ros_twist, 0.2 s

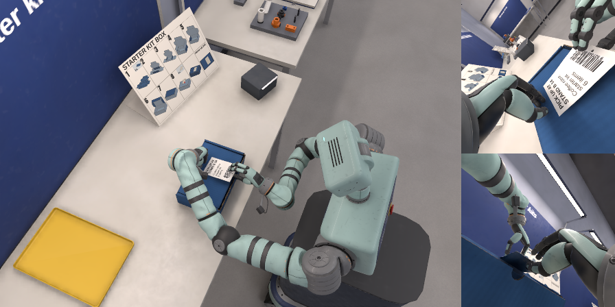R 492 -21 908, 93 -4 -37, 35 -17 92, 15, tips 13 25 105, 18 52 105, 4 52 105. L 614 -17 889, 0 -3 -100, -3 100 -3, 8, tips 11 -29 104, 17 -49 105, 4 -49 105. Base. Camera 234 584 2137, 21 -47 -86, -91 -41 0

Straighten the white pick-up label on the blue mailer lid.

right_twist: {linear: {x: 0.005, y: 0.004, z: 0.000}, angular: {x: -0.31, y: -0.04, z: 0.04}}
right_gripper: {position: 0.009}
right_thumb: {thumb_x: -0.001, thumb_y: 0.005, thumb_z: 0.000}
right_index: {index_x: 0.000, index_y: -0.026, index_z: 0.000}
right_middle: {middle_x: -0.001, middle_y: -0.017, middle_z: 0.000}
left_twist: {linear: {x: -0.002, y: -0.004, z: 0.019}, angular: {x: 0.00, y: 0.00, z: 0.00}}
left_gripper: {position: 0.008}
left_thumb: {thumb_x: 0.029, thumb_y: -0.041, thumb_z: -0.004}
left_index: {index_x: 0.000, index_y: 0.016, index_z: -0.005}
left_middle: {middle_x: 0.000, middle_y: 0.006, middle_z: -0.001}
cmd_vel: {linear: {x: 0.000, y: 0.000}, angular: {z: 0.00}}
